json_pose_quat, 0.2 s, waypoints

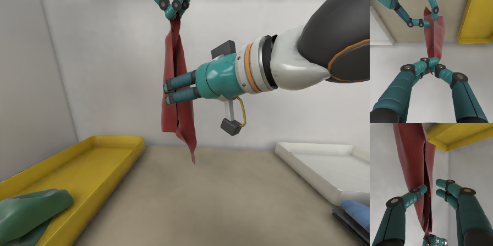R 488 49 280, 68 69 -26, -71 70 0, 18, tips 0 -18 145, 12 17 147, -12 17 147. L 516 65 442, 46 -8 -88, 9 99 -4, 0, tips 0 4 144, 12 7 143, -12 -7 147. Base. Head 6 17. Camera 201 9 304, 95 10 -29, 10 -99 0
{"right": {"position": [0.488, 0.049, 0.280], "rotation": [0.562, -0.307, 0.732, 0.234], "gripper": 0.018, "thumb": [0.000, -0.018, 0.145], "index": [0.012, 0.017, 0.147], "middle": [-0.012, 0.017, 0.147]}, "left": {"position": [0.516, 0.065, 0.442], "rotation": [0.240, 0.042, 0.970, -0.030], "gripper": 0.000, "thumb": [0.000, 0.004, 0.144], "index": [0.012, 0.007, 0.143], "middle": [-0.012, -0.007, 0.147]}, "base": [0.000, 0.000, 0.000], "head": [0.101, 0.299]}

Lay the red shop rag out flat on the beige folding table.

{"right": {"position": [0.491, 0.053, 0.281], "rotation": [0.570, -0.282, 0.740, 0.220], "gripper": 0.017, "middle": [-0.012, 0.016, 0.147]}, "left": {"position": [0.515, 0.065, 0.442], "thumb": [0.000, -0.023, 0.126], "index": [0.012, 0.020, 0.134], "middle": [-0.012, 0.018, 0.134]}}
